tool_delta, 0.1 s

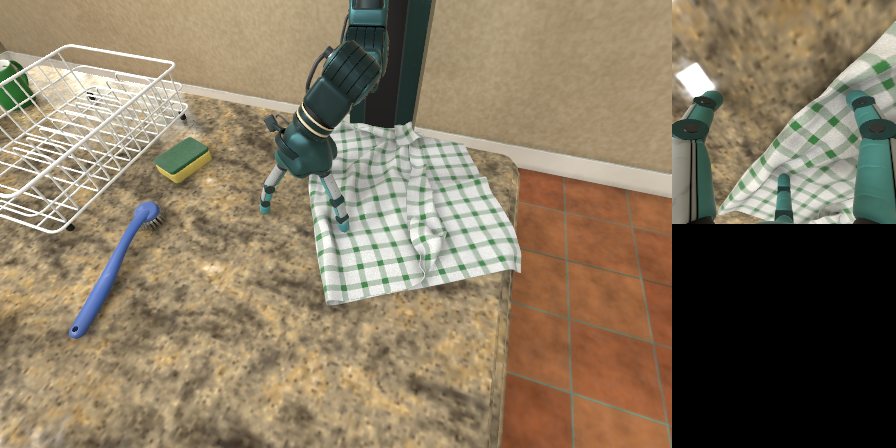R -63 481 435, -3 100 -1, 97 3 24, 148, tips 0 -85 152, 74 43 152, -74 43 153. Camera 498, -3 79 61, 100 4 0

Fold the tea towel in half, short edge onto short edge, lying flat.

R501500481501500502500t500501500i497498501m504498501
